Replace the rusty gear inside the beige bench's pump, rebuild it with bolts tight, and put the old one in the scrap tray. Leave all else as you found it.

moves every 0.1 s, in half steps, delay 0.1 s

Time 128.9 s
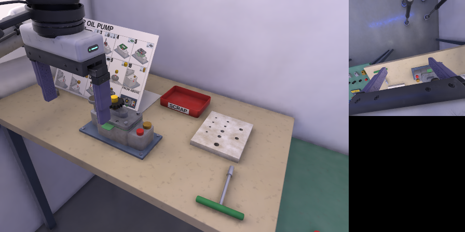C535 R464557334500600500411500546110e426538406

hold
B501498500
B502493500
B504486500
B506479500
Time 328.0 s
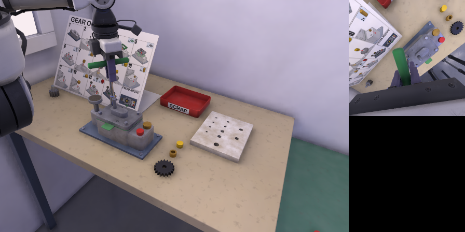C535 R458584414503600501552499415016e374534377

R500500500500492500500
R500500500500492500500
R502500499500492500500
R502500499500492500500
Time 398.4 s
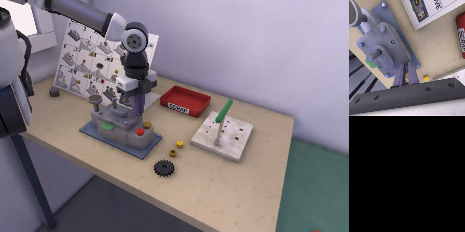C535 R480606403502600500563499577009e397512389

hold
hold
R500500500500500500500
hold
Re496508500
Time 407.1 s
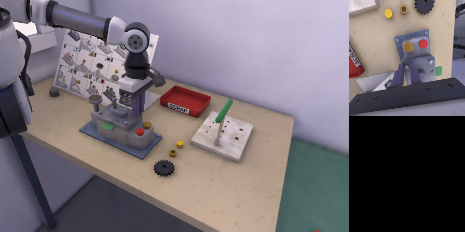C535 R480606403500600499455500411016e392527391

R500500500500500500497
hold
R500500500500500500497
hold
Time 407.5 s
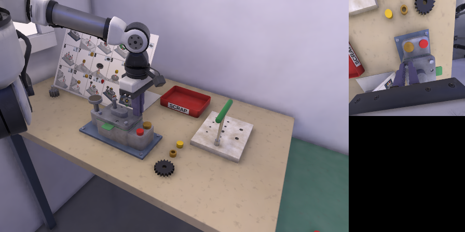C535 R480606403500600500455500411010e393527391

hold
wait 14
R500500500500482500500
R500500500500450500500
R500500500500426500500
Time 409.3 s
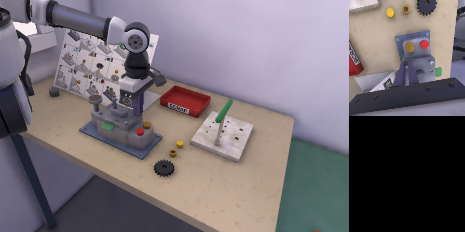C535 R480606403500600500459500409009e393527391

R500500500500416500500
R500500500500414500500
R500500500500416500500
R500500500500416500500
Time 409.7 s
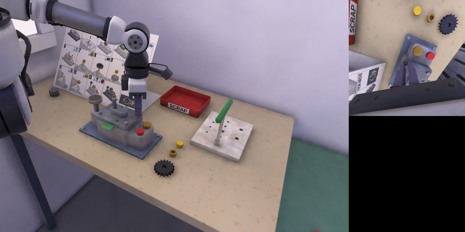C535 R480606403500600500520500402009e393525391

R500500500500416500500
R500500500500414500500
R500500500500414500500
R500500500500416500500
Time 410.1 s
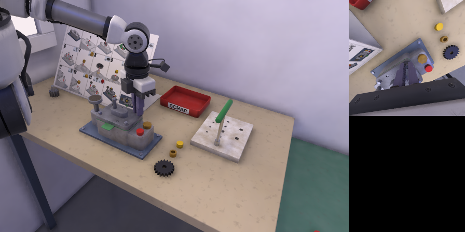C535 R480606403500600500566500425009e394523391

R500500500500416500500
R500500500500416500500
R500500500500416500500
R500500500500416500500
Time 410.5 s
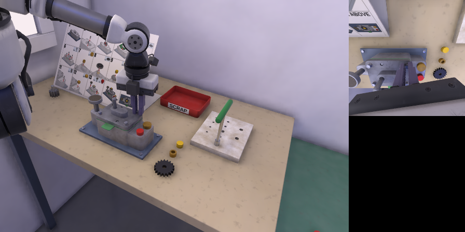C535 R480606403500600500599500483009e394520390

R500500500500414500500
R500500500500414500500
R500500500498416501500
R500500500498416501500
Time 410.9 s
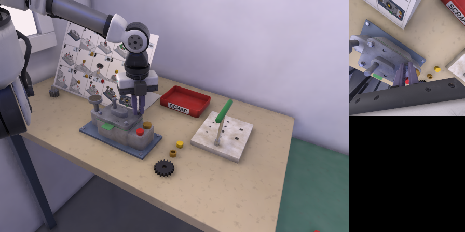C535 R480606403500600500591500542009e395517390

R502500499500416500500
R502500499500416500500
R502500499500432500500
R500500500500464500500
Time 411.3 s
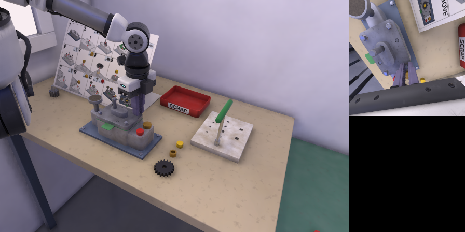C535 R480606403500600500553500585009e397514390

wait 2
R500500500500500500500
hold
R500498500e494512501
hold
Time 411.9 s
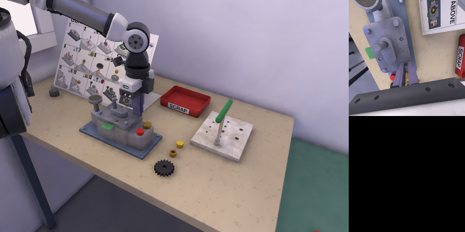C535 R480606403500600500544500590009e397513389

R500496500e491516501
R500500500e500500500
hold
hold
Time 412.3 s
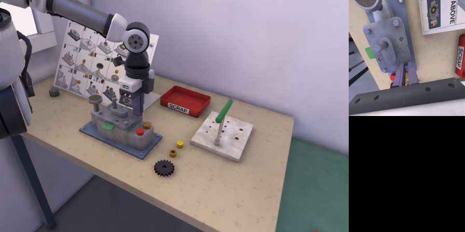C535 R480606403500600500545500590009e396516390

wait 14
R500500500500500500507
hold
hold
hold
hold
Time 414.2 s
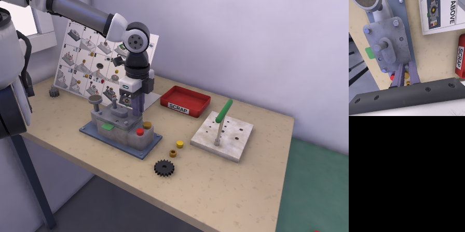C535 R480606403500600500545500590016e396515390

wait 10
R500500500500504500500
R500502500500526500500
R498502501500554500500
R498500501500582500500
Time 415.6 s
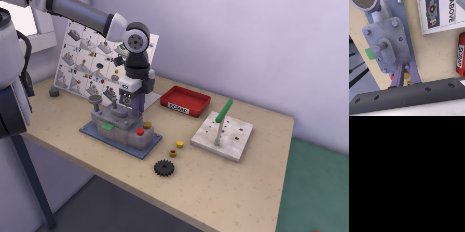C535 R480606403500600500550500586016e396515390

R498500501500602500500
R500500500500610500500
R500500500500612500500
R500500500500612500500
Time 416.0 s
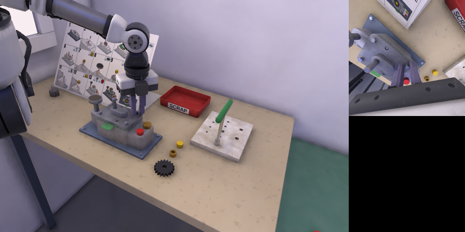C535 R480606403500600500593500537016e395518390

R500500500500612500500
R500500500500612500500
R499500498500614500500
R500500500500614500500
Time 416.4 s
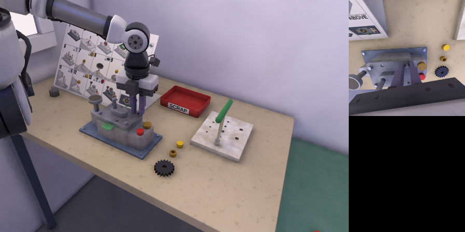C535 R479606403500600500592500460016e394521390

R500500500500612500500
R500500500500612500500
R500500500500612500500
R500500500500612500500
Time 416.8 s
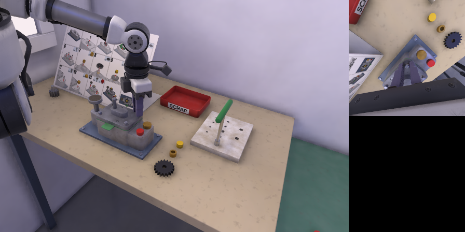C535 R479606403500600500536500407016e393523391

R500500500500612500500e497520502
R500500500500614500500
R500500500500614500500
R500500500500612500500
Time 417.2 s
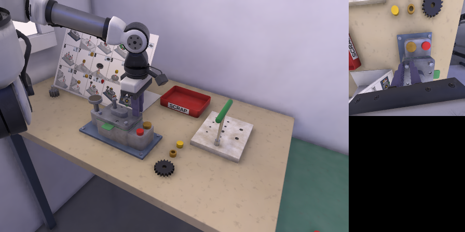C535 R480606403500600500459500409016e392527391

R500500500500612500500
R500500500500612500500
R500500500500612500500
R502500499501612502500
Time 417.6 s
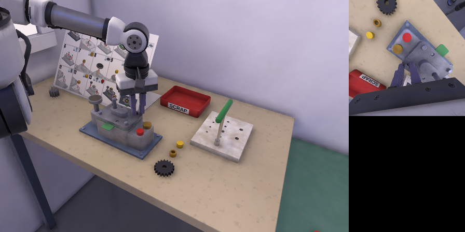C535 R480606403500600500410500456016e392529391

R502500499501614502500
R503500501500614500500
R501500502500610500500
R498500501500594500500
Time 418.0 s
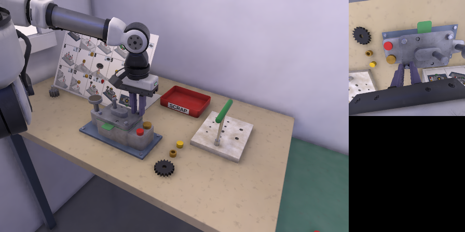C535 R480606403500600500410500543016e392530391

R500500500500574500500
R500500500500544500500
hold
hold
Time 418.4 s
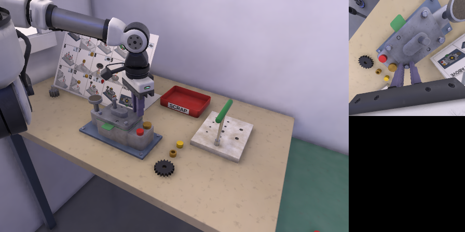C535 R480606403500600500444500583016e391531391

hold
R500500500500500500492
hold
hold
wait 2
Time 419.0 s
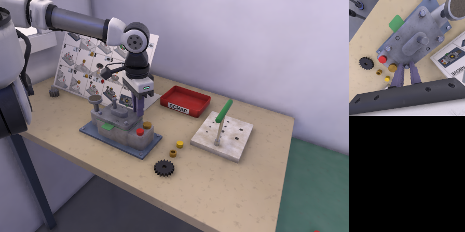C535 R480606403500600500445500584012e391531391

hold
R500500500
R500498500
R499496498500484500500
R499496498500460500500
R499496498500432500500e500500500
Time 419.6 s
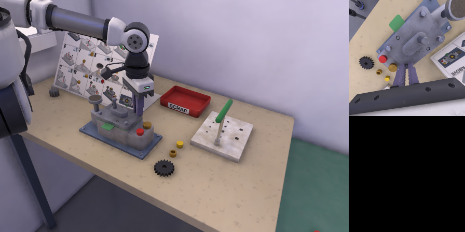C535 R480606403500600500442500582009e391531391

R499498498500408500500
R499498498498392501500
R499498498498388501500
R499498498500386500500
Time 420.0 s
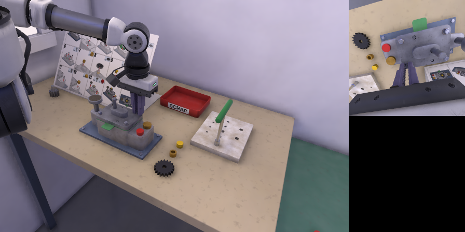C535 R480606403500600500406500535009e392530391

R499498498500386500500
R499498498500388500500
R499498498500388500500
R499498498500388500500
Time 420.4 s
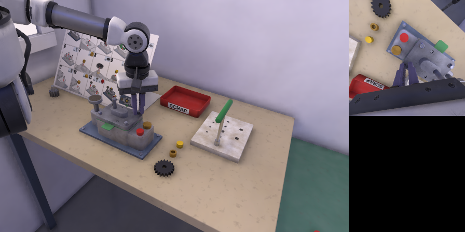C535 R480606403500600500409500458009e392528391

R499498498500388500500
R499498498500388500500
R499498498499386498500
R499498498499386498500
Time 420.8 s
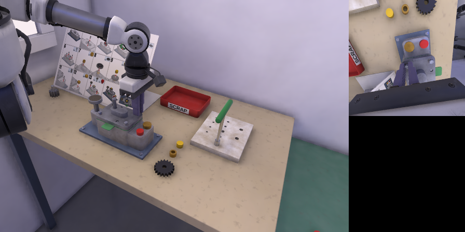C535 R480606403500600501466500406009e393525391

R499498498500388500500
R499498498498388501500
R499498498498388501500
R499498498500388500500
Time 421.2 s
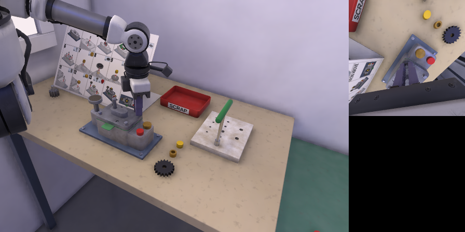C535 R480606403500600500543500410009e393523391

R499498498500388500500
R499498498500386500500
R499498498498386501500e503488498
R499498498498388501500
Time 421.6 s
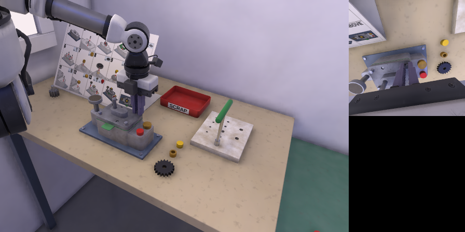C535 R480606403501600500595500468009e394520390

R497498499500388500500
R498498501500388500500
R498498501498386501500e498508501
R498498501498396501500e493522504
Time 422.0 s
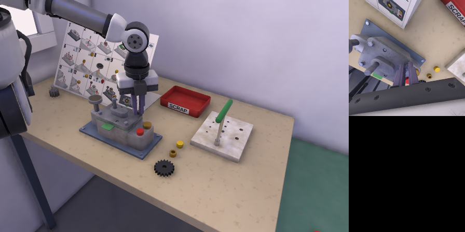C535 R480606403501600500590499545009e395517390

R498498501501414502500
R498498501501442502500
R498498501500472500500
R498498501500492500500
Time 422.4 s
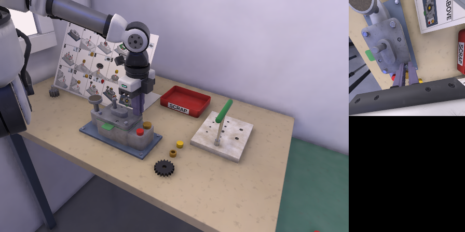C535 R480606403500600500548500588009e395519390

hold
hold
R500500500500500500500
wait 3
R500500500500500500507
hold
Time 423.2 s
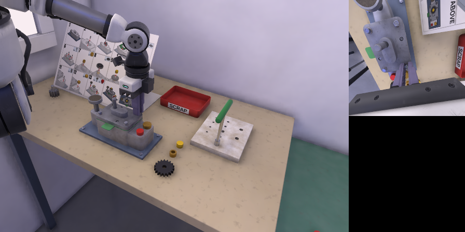C535 R480606403500600500544500590009e395518390

hold
hold
hold
R498502501
R498502501500510500500
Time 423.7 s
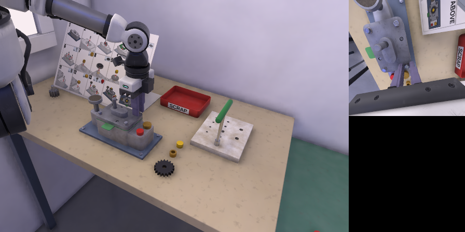C535 R480606403500600500544500590016e395518390

R498502501500534500500
R500500500500564500500
R500498500500590500500
R499498498500604500500
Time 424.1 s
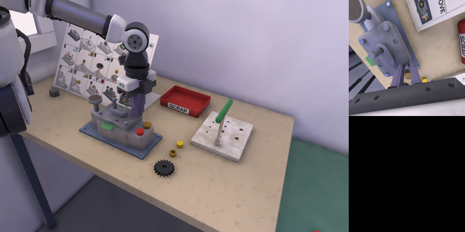C535 R480606403500600500569500572016e394519390

R499500498500610500500
R499502498500612500500
R500500500500614500500
R500500500500614500500
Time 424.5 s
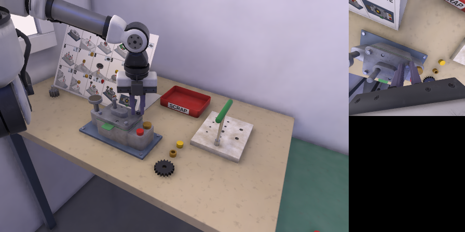C535 R479606403500600500600500503016e394522390

R501500502500612500500
R501500502500612500500
R500500500500612500500
R500500500500614500500
